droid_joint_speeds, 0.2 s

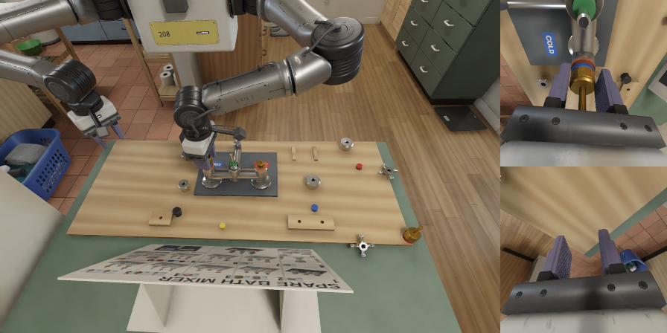R joints 93 46 -102 124 -94 81 -151, 417 -177 1019, 0 0 -100, 76 -65 0, 40. L joints 89 31 -103 111 84 -77 161, 458 90 974, -1 0 -100, 98 -17 0, 36. Torso joints 380. Base. Camera 889 252 1485, -62 -6 -78, -4 100 -5

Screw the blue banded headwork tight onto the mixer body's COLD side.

[0.00, 0.00, 0.00, 0.00, 0.00, 0.00, 0.00, 0.58, 0.00, 0.00, 0.00, 0.00, 0.00, 0.00, 0.00, 0.65, 0.000, 0.000, 0.000, 0.00]
